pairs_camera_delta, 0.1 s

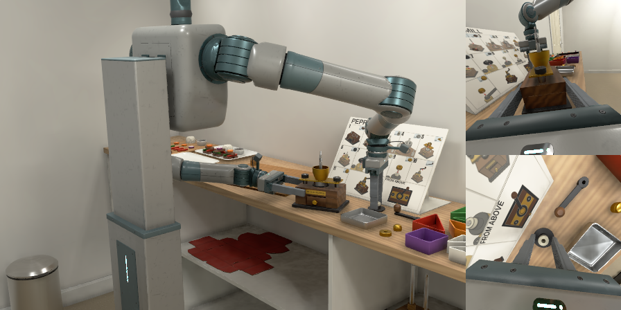R 484 164 1857, 3 97 22, -47 21 -86, 44. L 263 118 1935, 88 17 -45, -48 21 -85, 100. Base. Camera 607, -3 -97 -22

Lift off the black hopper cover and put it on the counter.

R: position x=+0 y=-3 z=-1 rotation rx=+0.0 ry=+0.0 rz=-0.1 | L: position x=+1 y=+0 z=+0 rotation rx=+0.1 ry=-0.4 rz=-0.2 grip=-10 | base forward=+0 left=+0 turn_left=+0.0
